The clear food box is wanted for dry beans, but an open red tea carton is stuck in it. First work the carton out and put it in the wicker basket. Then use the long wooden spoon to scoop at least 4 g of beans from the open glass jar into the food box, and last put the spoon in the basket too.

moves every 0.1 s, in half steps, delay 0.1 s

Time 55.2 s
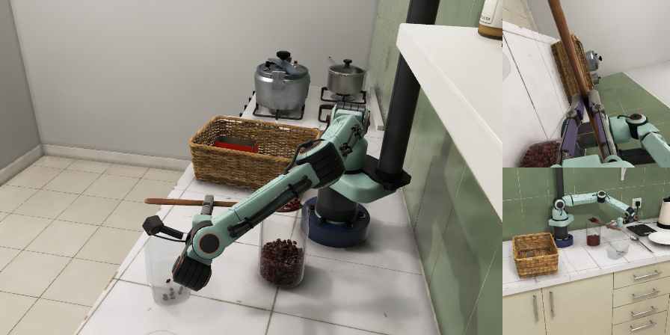C527 R486612424504506600501400506008e534578406

R493510500501500478500
R496506500500500484500
hold
hold
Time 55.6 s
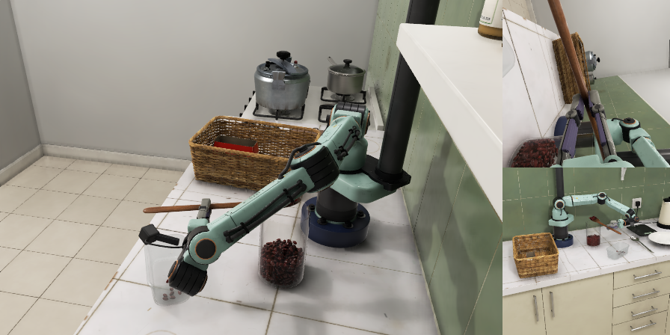C527 R485613425505505600491401506008e532580406

R500500500501500498500
hold
R500500500
hold
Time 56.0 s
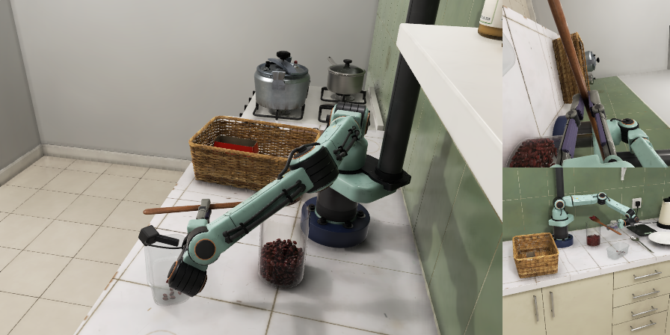C527 R485613424505505600490401505008e532580406

R498500499500498500500
R496500495500496500500
R491500488500492500500e510512494
R484498477500484500500e516518493
R476498463500474500500
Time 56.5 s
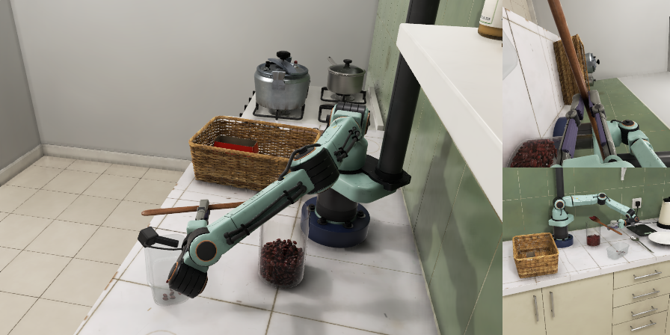C527 R484613423501505600490401505008e533581406

R467496449500464500500
R460498437500456500500
R454498432500450500500e515532495
R450500427499446502500e514532496
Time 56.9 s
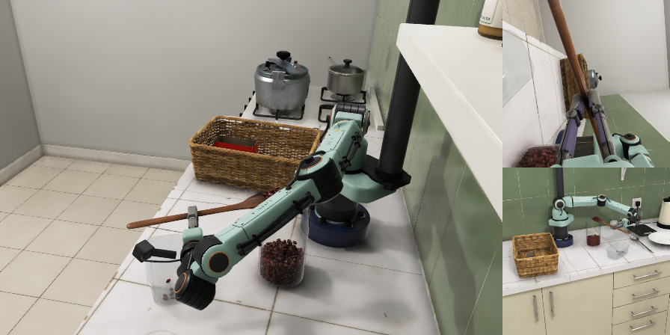C527 R478613415480505598489401503008e535586405

R451504425499446502500e511532497
R451510425499446502500
R452518428499446502500
R453526431499446502500
